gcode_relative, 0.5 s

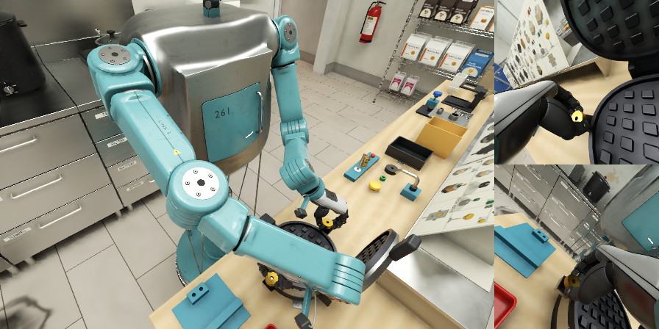R 446 -154 892, -7 0 -100, -100 1 7, 21, tips 16 30 124, 20 67 125, 4 65 124. L 447 79 892, 6 4 -100, -68 -73 -7, 19, tips 18 -30 124, 22 -63 125, 4 -66 125. Base. Camera 578 -392 1495, -53 52 -67, 68 73 4

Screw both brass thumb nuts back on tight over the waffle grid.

T1 G91 G1 X0.0 Y0.0 Z0.0 A0.0 B0.0 C0.0 S5.9
T2 G91 G1 X0.2 Y-0.3 Z-5.2 A0.0 B0.0 C0.0 S4.3
T2 M100 (thumb) -0.8 -0.9 0.0
